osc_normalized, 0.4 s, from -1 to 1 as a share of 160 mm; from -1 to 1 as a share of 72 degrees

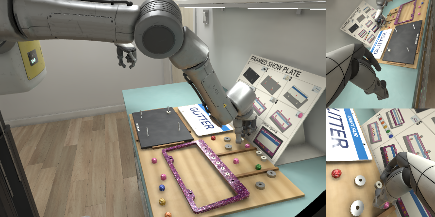R 780 -128 20, 1 1 -100, 70 71 1, 14, tips 16 29 122, 17 73 124, 6 46 80, -11 43 71. L 430 387 211, 0 0 -100, -71 70 0, 14, tips 16 -29 122, 18 -72 123, 7 -47 80, -11 -43 72. Base. Camera 364 -862 500, 17 91 -39, 98 -21 -7

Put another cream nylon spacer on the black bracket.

[0.000, -0.001, -0.049, 0.000, 0.000, 0.000, 0.72, 0.000, 0.000, 0.000, 0.000, 0.000, 0.000, 0.000, 0.000, 0.000, 0.000, 0.000, 0.000, 0.000, 0.000, 0.000, 0.000, 0.000, 0.000, 0.72, 0.000, 0.000, 0.000, 0.000, 0.000, 0.000, 0.000, 0.000, 0.000, 0.000, 0.000, 0.000, 0.000, 0.000, 0.000]
